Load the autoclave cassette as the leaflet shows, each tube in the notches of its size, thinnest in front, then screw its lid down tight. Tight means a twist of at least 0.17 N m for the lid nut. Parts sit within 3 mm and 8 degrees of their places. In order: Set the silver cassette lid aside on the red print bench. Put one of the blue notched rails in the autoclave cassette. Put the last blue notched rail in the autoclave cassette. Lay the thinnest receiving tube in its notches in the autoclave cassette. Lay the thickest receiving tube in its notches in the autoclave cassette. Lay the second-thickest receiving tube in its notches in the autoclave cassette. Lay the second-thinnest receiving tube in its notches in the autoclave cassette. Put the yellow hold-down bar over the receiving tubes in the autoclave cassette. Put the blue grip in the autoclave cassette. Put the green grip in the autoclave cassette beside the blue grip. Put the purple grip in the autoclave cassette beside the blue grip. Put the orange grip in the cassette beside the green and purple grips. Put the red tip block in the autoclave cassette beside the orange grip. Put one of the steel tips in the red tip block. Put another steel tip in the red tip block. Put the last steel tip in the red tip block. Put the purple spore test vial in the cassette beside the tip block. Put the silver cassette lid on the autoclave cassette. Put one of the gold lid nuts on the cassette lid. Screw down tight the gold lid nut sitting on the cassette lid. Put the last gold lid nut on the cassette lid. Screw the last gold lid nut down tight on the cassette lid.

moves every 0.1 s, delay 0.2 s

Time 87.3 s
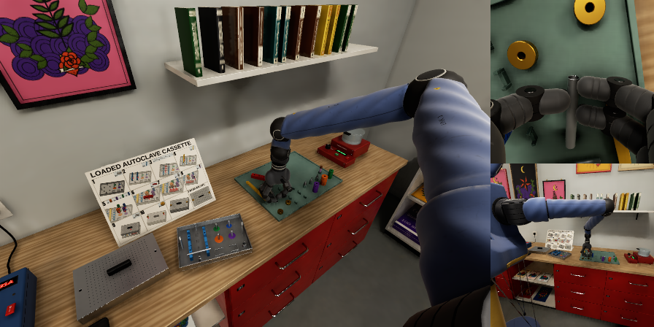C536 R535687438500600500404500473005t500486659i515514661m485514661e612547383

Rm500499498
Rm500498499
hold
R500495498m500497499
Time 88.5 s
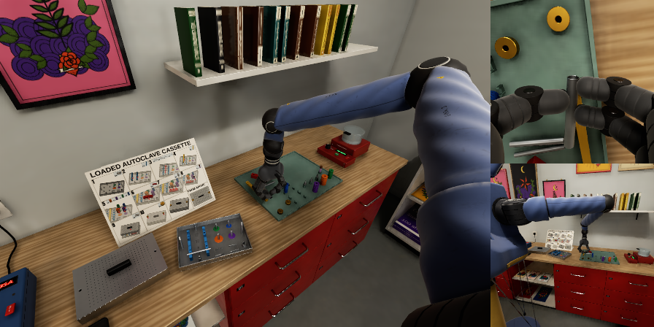C536 R524675432500600500410500457005t500486658i515513660m485513660e608540384

R444499463500461500500e456492514
R444500462500461500500i500495498e453494513
R443499463499461500500e450494512
R443499465499462500500e449494510
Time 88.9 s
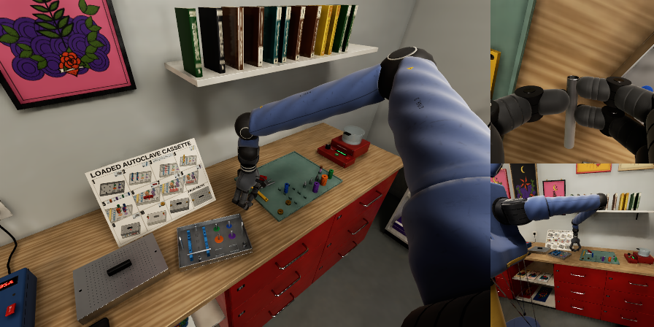C536 R501674418500600501445501416005t500486658i515513660m485513660e592536390

R444499465499462501500e448495508
R449500467500467501500e453498506
R455502471500473501500e456500504
R463506476500481500500
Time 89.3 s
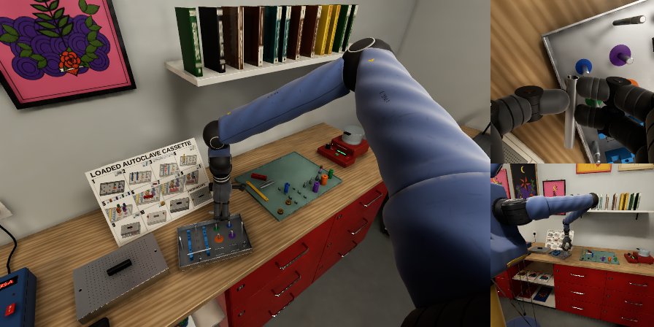C536 R477674403501600500498500400005t500486659i515513660m485513660e570532394

R472509481500489500500
R480510486
R490509493500499501500i500495497
R496506497
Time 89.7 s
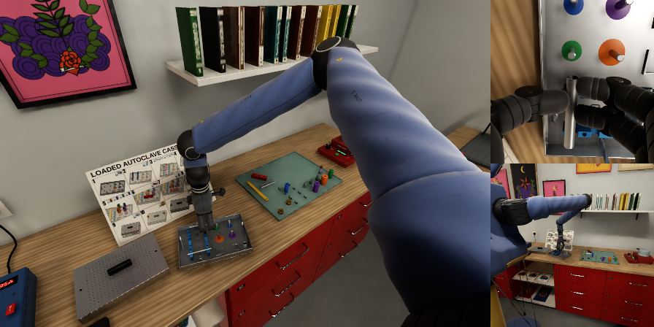C536 R462677393501600500528500404005t500486659i515513660m485513660e553533395

hold
hold
hold
R498499498
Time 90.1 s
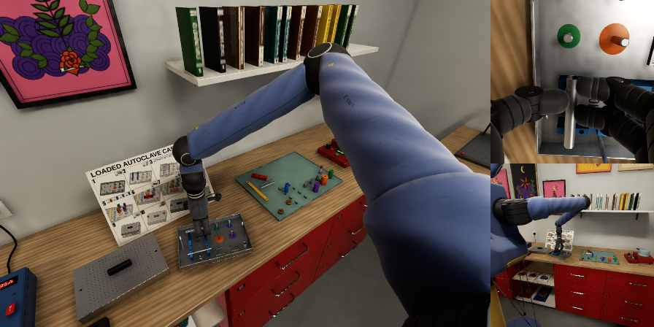C536 R459680391500600500529500404005t500486659i515513660m485513660e550535396

R497500498
R498501498
R499501498
R500502498
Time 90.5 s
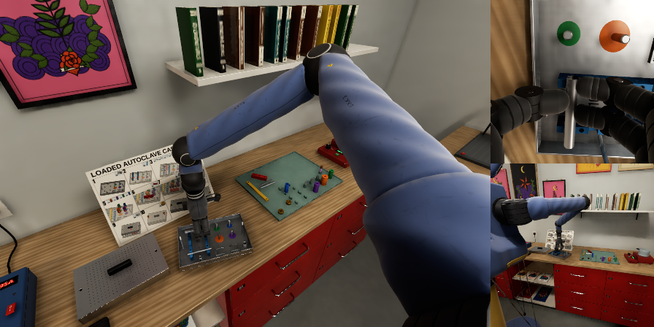C536 R458680391500600500529500404005t500486659i515513660m485513660e550536396

R500502498i500494496
R500501498
hold
hold
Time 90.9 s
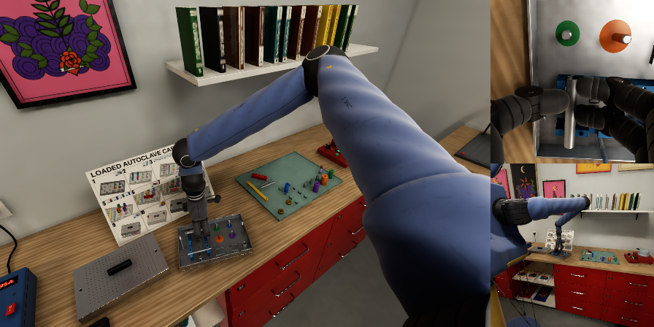C536 R458682391500600500529500404005t500486659i515513660m485513660e549537396

Rt500503498i500496497m500499499
Rt500501500i500498499m500499500
Rt500499500i500501500m500501500
Rt500498500i500502500m500502500
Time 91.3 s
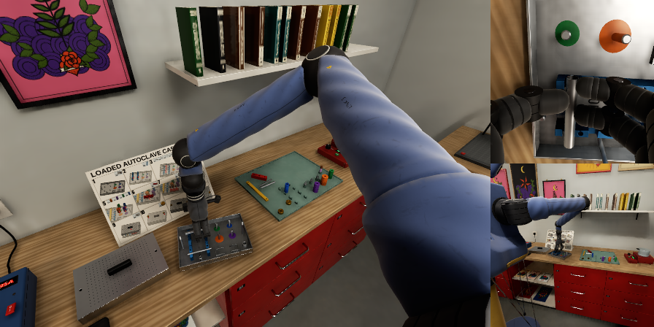C536 R458682391500600500529500404005t500486659i515513660m485513660e549537396

Rt500496500i500504500m500504500
Rt500497500i500503500m500503500
hold
hold
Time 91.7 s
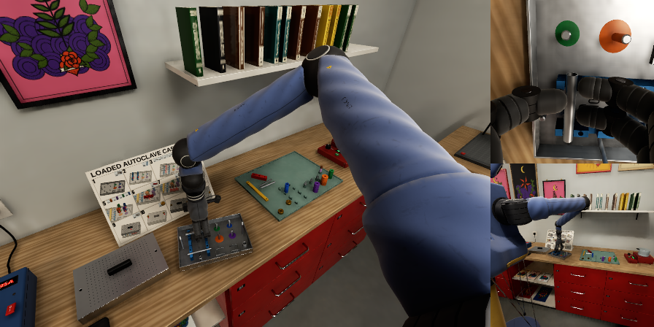C536 R458682391500600500529500404010t500483659i515515660m485515660e549537396

hold
Ri500501500
R499497499
R499490499
R501482499e503488498
R507475505
R515472513t500496500i500504500m500505500
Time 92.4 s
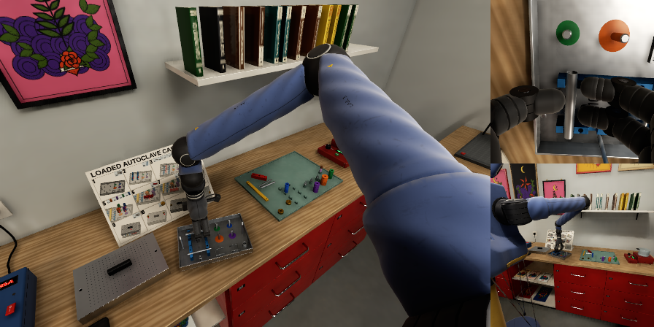C536 R458679391500600500529500404013t500481659i515517660m485516660e550536396

R527476526501498500500t500494500i500506500m500507500
R536483536501497501500
R541491542502496501500
R542497542503495501500e546514497
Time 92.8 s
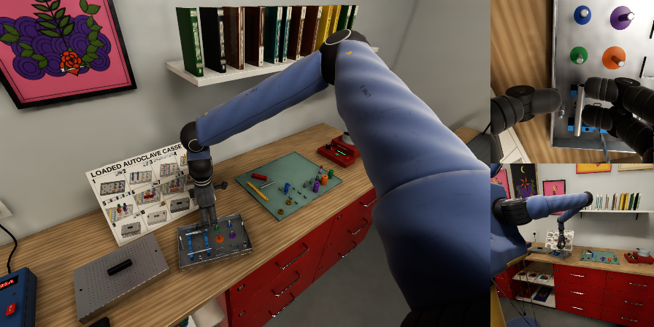C536 R467670399500600501531501405022t500477659i515521660m485521660e558529395

R543499541503494501500
R544499540503494501500
R543497541504494501500e543513492
R543497542504494501500e540517492
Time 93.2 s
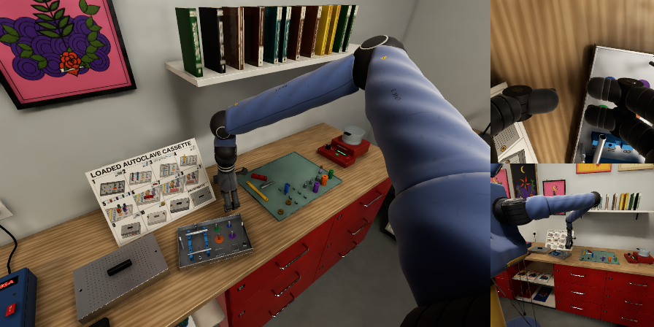C536 R484669417497600504538505408025t500476659i515523660m485523660e578531392

R544498543503495501500
R542497543503495501500
R541498541504495501500
R540498539504495501500
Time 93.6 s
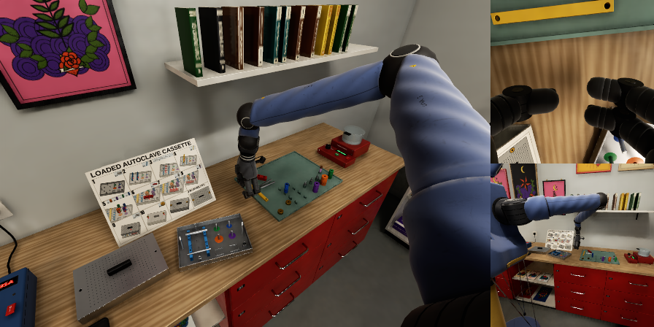C536 R502668435495600507545509411025t500476659i515523660m485523660e595535389

R536499535503496500500e523516493
R531499530502497500500
R525503523
R519504518502499500500
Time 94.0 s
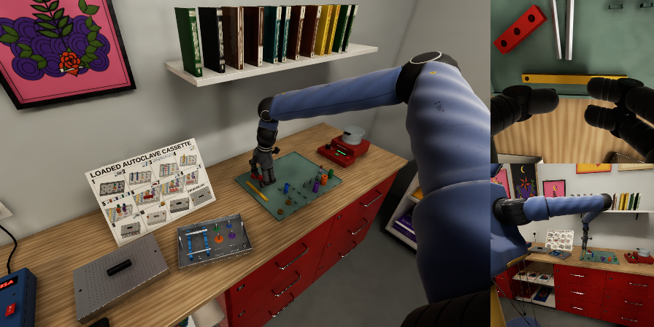C536 R518668452493599510551513415025t500476659i515523660m485523660e605538385

R511505510
R506504505
R502502501
hold
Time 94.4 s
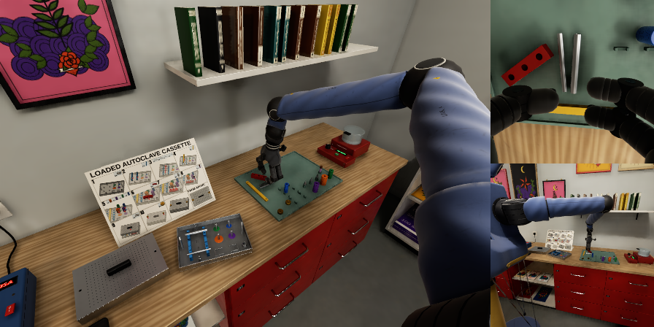C536 R525671459492599511552514416025t500476659i515523660m485523660e608542384

hold
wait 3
R499498498
hold
hold
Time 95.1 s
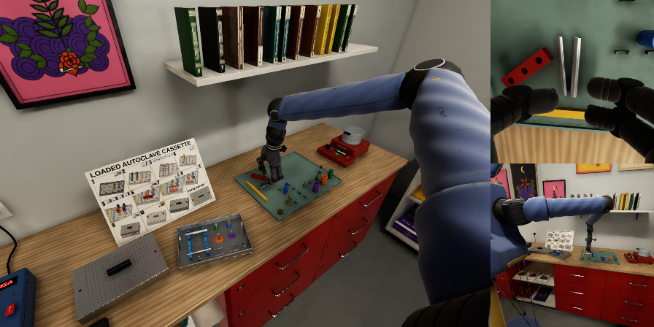C536 R526671459492599512552514416025t500476659i515523660m485523660e609542384

hold
R500506498
R501514498
R501523497
R501525498e494513504
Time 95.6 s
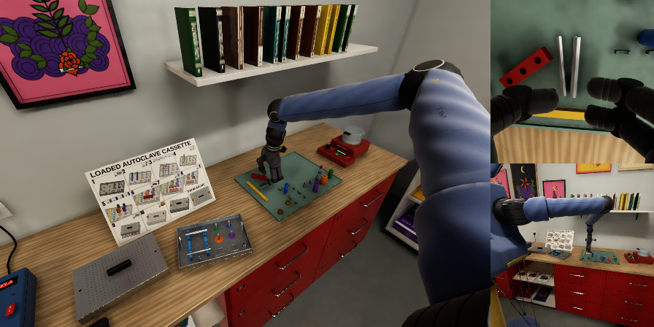C536 R526673459493599512552514416025t500476659i515523660m485523660e609543384

R501522498
R500516499
R500511498
R500507498
